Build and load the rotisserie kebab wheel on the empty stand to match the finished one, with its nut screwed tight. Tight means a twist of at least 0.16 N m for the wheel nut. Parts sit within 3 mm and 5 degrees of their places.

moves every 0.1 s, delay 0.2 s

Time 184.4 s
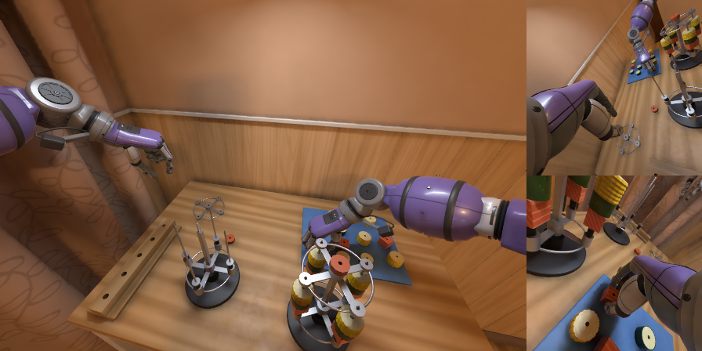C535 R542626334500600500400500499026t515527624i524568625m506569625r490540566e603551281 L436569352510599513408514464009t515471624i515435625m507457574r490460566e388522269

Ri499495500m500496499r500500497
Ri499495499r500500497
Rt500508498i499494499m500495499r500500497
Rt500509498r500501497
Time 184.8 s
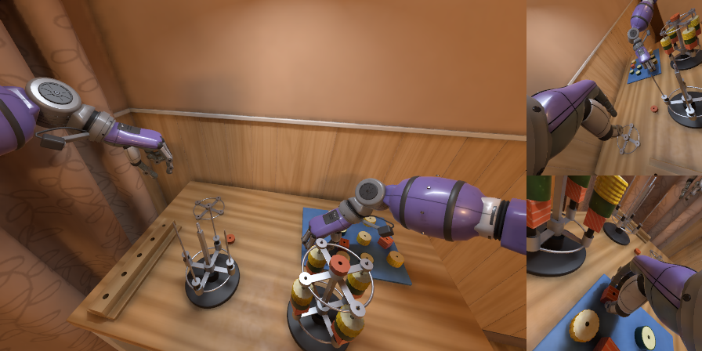C535 R542626334500600500400500499024t516529624i524567625m506568625r490540562e603551281 L436569352510599513408514464009t515471624i515435625m507457574r490460566e388522269

R500496500
R500491500r500501498
R501485500
R501481500499500500500t501509498r500501498
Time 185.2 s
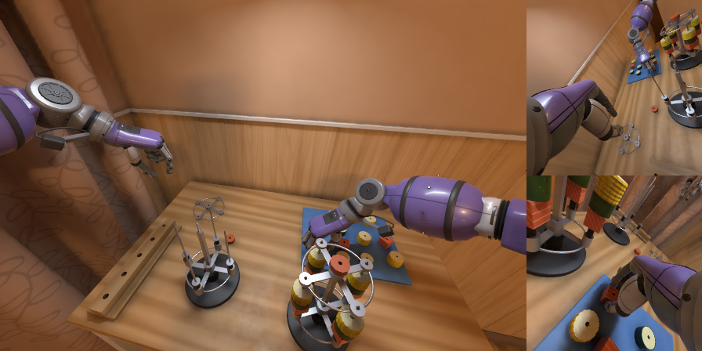C535 R542625334500600500400500499023t515528624i523567625m506567625r490541558e603550280 L436569352510599513408514464009t515471624i515435625m507457574r490460566e388522269

R500475500e504486499
R499470500e504483499
R495466500500501500500
R489464500
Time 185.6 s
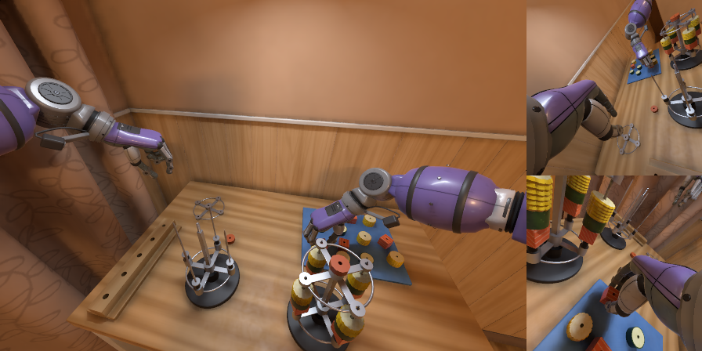C535 R542615334500600500400500499023t515528624i523567625m506567625r490542556e605544280 L436569352510599513408514464009t515471624i515435625m507457574r490460566e388522270

R482465502500502500500
R477465505500503500500
R475465505500503500500e490482510
R475467505500503500500e488481511
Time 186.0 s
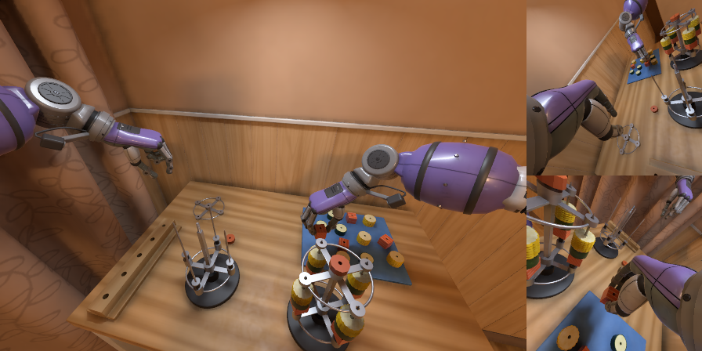C535 R536600335500600500400500502023t515528624i523567625m506567625r490542556e604538281 L436569352510599513408514464009t515471624i515435625m507457574r490460566e388522270

R474467505500503500500e487482511
R474468505499503500500e486484511
R472468505500503501500e484484511
R471470504500503501500e483484511
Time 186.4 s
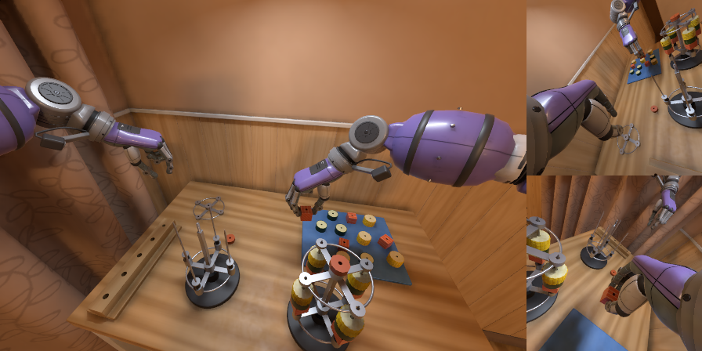C535 R525585337500600500400500507023t515528624i523567625m506567625r490542556e598530286 L436569352510599513408514464009t515471624i515435625m507457574r490460566e388522270

R468474502500503500500e481484511
R464480499500503500500e479485512
R461486497501503500500
R458492495500503500500
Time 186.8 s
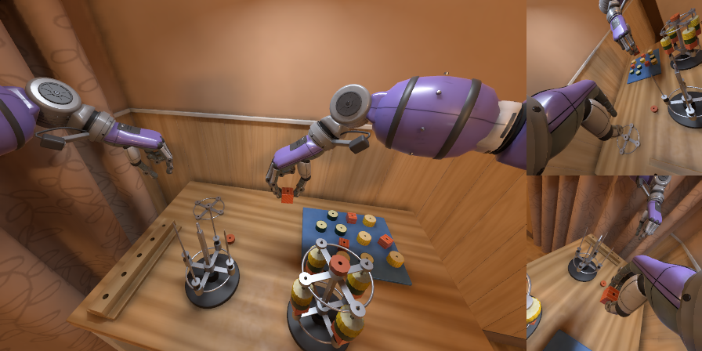C535 R512573338500600499401500511023t515528624i523567625m506567625r490542556e590523291 L435569352510599513408514464009t515471624i515435625m507457574r490460566e388522269

R458496495500503500500
R459499495500503500500e472491510
R461501495501502501500e472491509
R464500495501502501500
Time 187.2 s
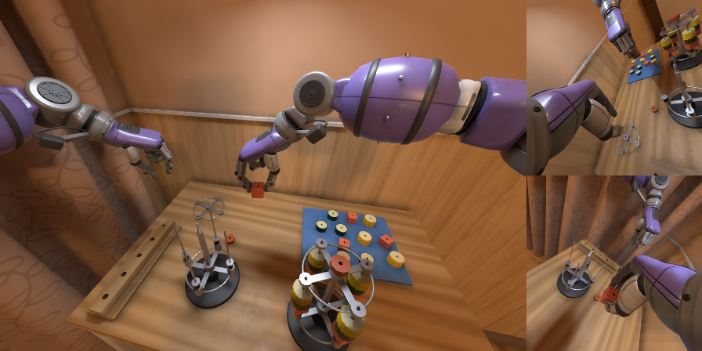C535 R493569336500600499401501516023t515528624i523566625m506567625r490542556e578519296 L436569352510599513408514464009t515471624i515435625m507457574r490460566e388522269

R469502495500502500500
R472502495500502500500
R477504496
R481505496
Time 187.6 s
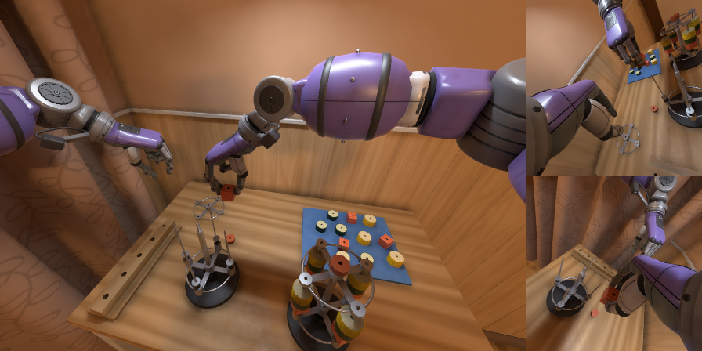C535 R478570334500600499402500519023t515528624i523566625m506567625r490542556e567517300 L436569352510599513408514464009t515471624i515435625m507457574r490460566e388522269

R486505496500501501500
R490504498
R495502499
hold
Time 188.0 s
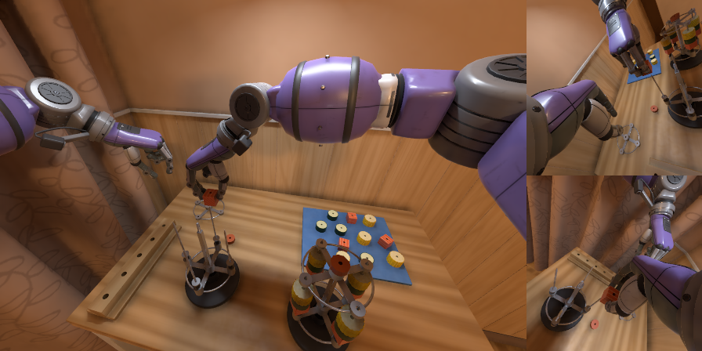C535 R470572333500600499402500521023t515528624i523566625m506567625r490542556e562517301 L436569352510599513408514464009t515471624i515435625m507457574r490460566e388522269

hold
hold
R500502499
R500503499500500501500
R500503498500500502500
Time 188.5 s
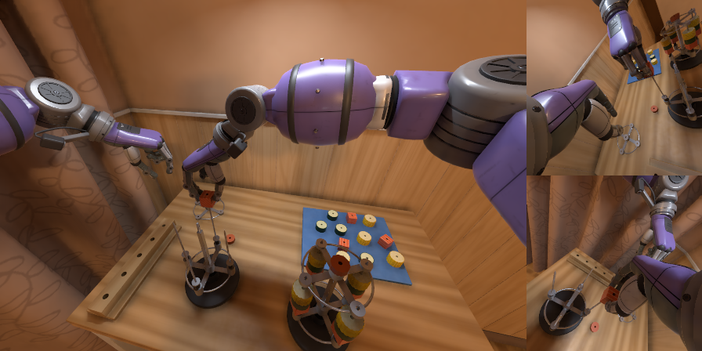C535 R469572333499600499402499521023t515528624i523566625m506567625r490542556e561517301 L436569352510599513408514464009t515471624i515435625m507457574r490460566e388522269

R500502498e503499499
R500502499t502509498r500501500e501498499
Re501499500
hold
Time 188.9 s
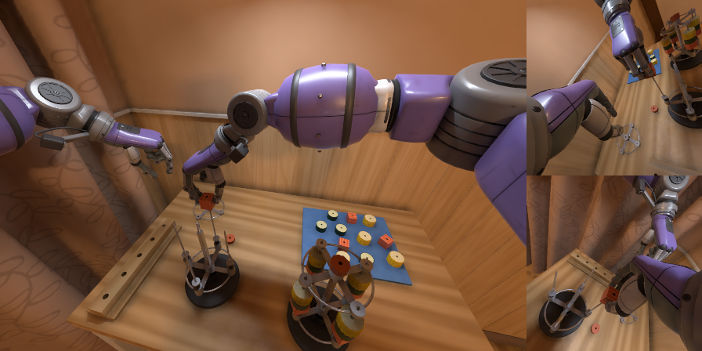C535 R469574332498600500402498521023t515528624i523566625m506567625r490542556e562518301 L436569352510599513408514464009t515471624i515435625m507457574r490460566e388522269

hold
hold
hold
R501501500499500501500
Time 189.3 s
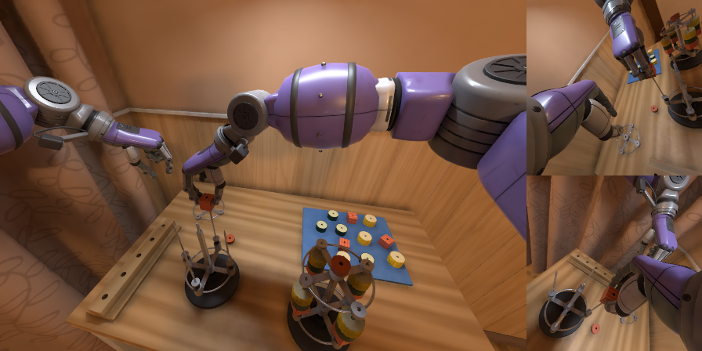C535 R469573331498600500402498521023t516528624i523567625m506567625r490543556e562517300 L436569351510599513408514464009t515471624i515435625m507457574r490460566e388522269

R501501500499499501500
R501502501499499501500
R500502501
R500503500
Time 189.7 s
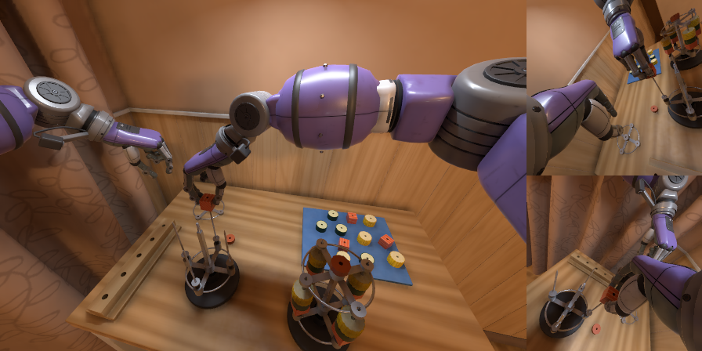C535 R470574332496600499402497520023t516528624i523567625m506567625r490543556e563519301 L436569352510599513408514464009t515471624i515435625m507457574r490460566e388522269

R500504500
R500505500
R500505500
R500505500
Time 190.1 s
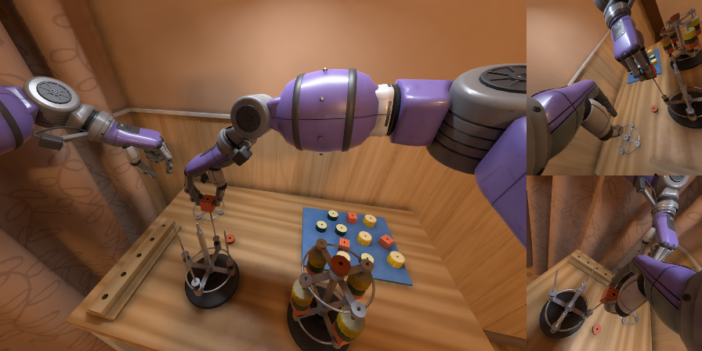C535 R470575332496600498402497520023t516528624i523567625m506567625r490543556e563520301 L435569351510599513408514464009t515471624i515435625m507457574r490460566e388522269

R500506500
R500506499
R500506499t500510498i500496499
R500505500
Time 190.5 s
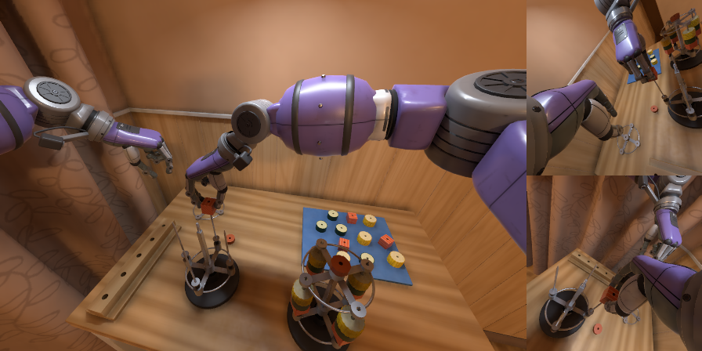C535 R470577332496600498402497520023t516528624i523567625m506567625r490543556e563521301 L436569351510599513408514464009t515471624i515435625m507457574r490460566e388522269

R500505500
R500505500
R500505500
R500505500
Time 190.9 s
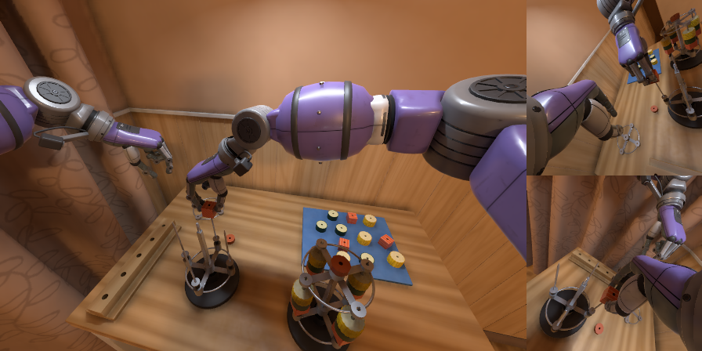C535 R470580332496600498402497520023t516528624i524567625m507567625r490543556e563522302 L436569351510599513408514464009t515471624i515435625m507457574r490460566e388522269

R500505499
R500506499
R500505500e498500499
R500505500e498499499
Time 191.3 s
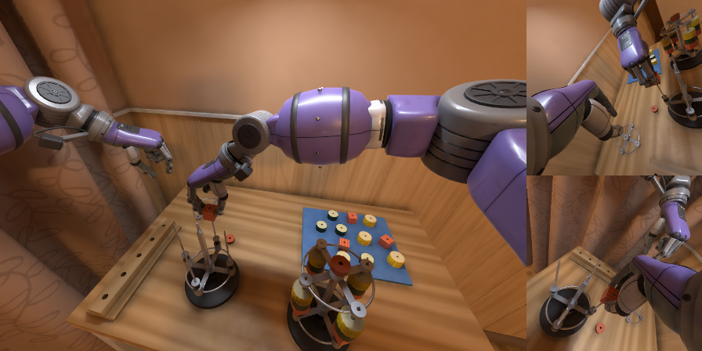C535 R470582331496600498402497520023t516528624i524567625m507567625r490543556e563523302 L436569351510599513408514464009t515471624i515435625m507457574r490460566e388522269

R500505500
R500508500
R500504501
R500505500
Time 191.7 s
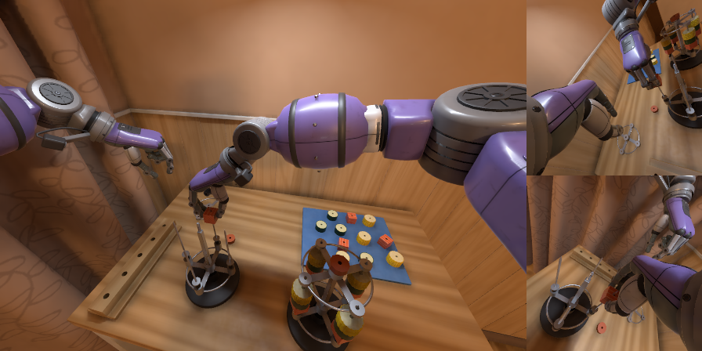C535 R470586332496600498402497520023t516528624i524567625m507567625r490543556e562524302 L436570352510599513408514464009t515471624i515435625m507457574r490460566e388522270

R501505500
R500505500
R500505500
R499506500
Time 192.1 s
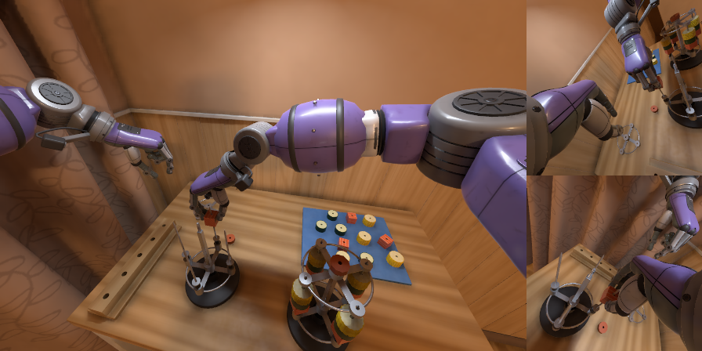C535 R470588332496600498402497520023t516528624i524567625m507567625r490543556e562526302 L436569352510599513408514464009t515471624i515435625m507457574r490460566e388522270

R500505500
R500505501
R500505501
R500506500
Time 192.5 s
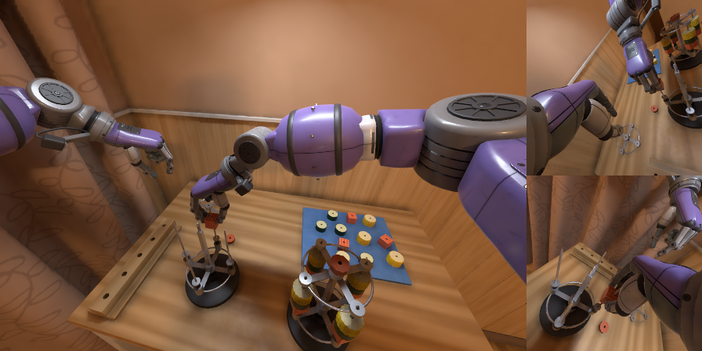C535 R470590332496600498402497520023t516528624i524567625m507567625r490543556e562527303 L435569352510599513408514464009t515471624i515435625m507457574r490460566e388522270

R500506500
R500505499
R500505500
R500506500
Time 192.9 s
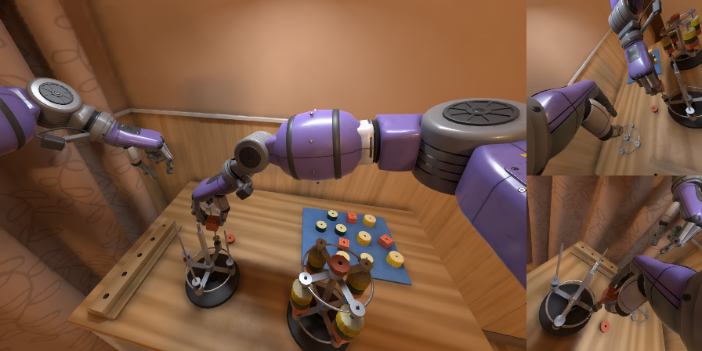C535 R470593332496600498402497520023t516528624i524567625m507567625r490543556e562528303 L436569352510599513408514464009t515471624i515435625m507457574r490460566e388522270

R500506500
R500505500
R500505500
R499504500
